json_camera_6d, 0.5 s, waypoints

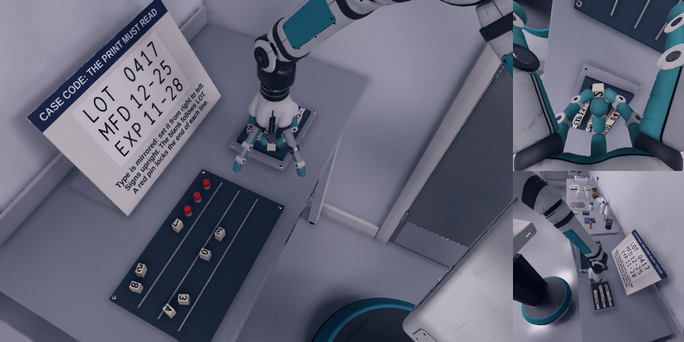R 35 -68 971, -2 62 78, -52 -68 53, 88, tips 0 -119 127, 112 -36 129, 11 12 146, 13 -17 94, -16 -5 146. Base. Camera 849, 0 -55 -83
{"arm": {"position": [0.035, -0.068, 0.971], "rotation": [-0.857, 0.395, -0.331, -0.515, -0.676, 0.527], "gripper": 0.088, "thumb": [0.000, -0.119, 0.127], "index": [0.112, -0.036, 0.129], "middle": [0.011, 0.012, 0.146], "ring": [0.013, -0.017, 0.094], "little": [-0.016, -0.005, 0.146]}, "base": [0.000, 0.000, 0.000]}

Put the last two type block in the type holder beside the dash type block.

{"arm": {"position": [0.064, -0.091, 1.010], "rotation": [-0.987, 0.095, -0.129, -0.154, -0.787, 0.597], "gripper": 0.073, "thumb": [0.000, -0.119, 0.127], "index": [0.112, -0.037, 0.129], "middle": [0.005, 0.008, 0.144], "ring": [0.013, -0.017, 0.094], "little": [-0.010, -0.002, 0.144]}, "base": [0.000, 0.000, 0.000]}
